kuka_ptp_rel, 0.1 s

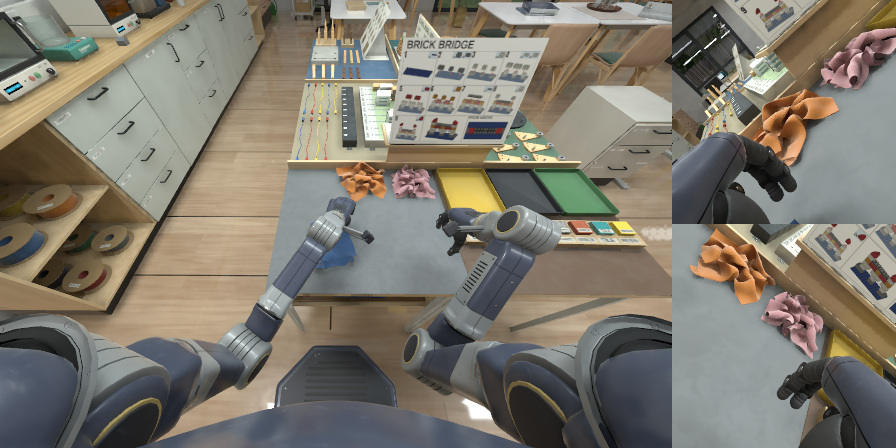R joints -7 16 36 119 9 -99 -26, 431 -303 124, 0 1 -100, 100 0 0, 70, tips 15 4 124, 24 89 125, 6 89 125, -10 40 66, -21 39 60. L joints -19 18 -14 83 -15 -46 22, 561 -38 41, 33 -10 -94, -90 28 -34, 37, tips 15 -19 124, 23 -70 125, 6 -70 125, -10 -40 66, -21 -39 59. Torso joints 534. Base. Head 0 54. Camera 106 -1 645, 58 0 -81, 0 -100 0

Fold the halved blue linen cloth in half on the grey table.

R: GRIP(69.5)
L: PTP_REL {A1 -1.58, A2 -1.24, A3 -0.11, A4 2.02, A5 -3.84, A6 -1.99, A7 3.96}
L: GRIP(33.4)
L: SET_thumb({thumb_x 0.0, thumb_y -1.2, thumb_z 0.0})
